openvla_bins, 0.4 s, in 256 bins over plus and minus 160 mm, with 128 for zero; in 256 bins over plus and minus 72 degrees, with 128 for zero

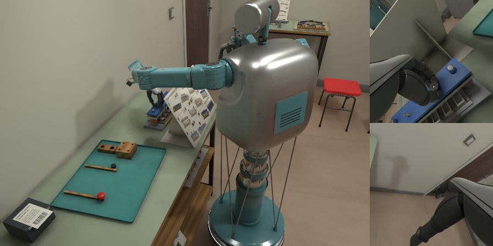R 253 -384 1705, 3 82 57, -50 -48 72, 96, tips 15 -12 123, 21 106 124, 4 106 125. L -159 -104 1535, 4 82 58, -92 -20 34, 17, tips 16 -31 124, 24 -63 125, 6 -63 124. Base. Camera 898, -3 -82 -57

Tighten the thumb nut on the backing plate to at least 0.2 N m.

128 128 128 128 128 128 255 128 128 128 128 128 128 128 128 128 127 129 128 130 190 171 7 128 129 128 128 127 128 128 127 128 128 128 128
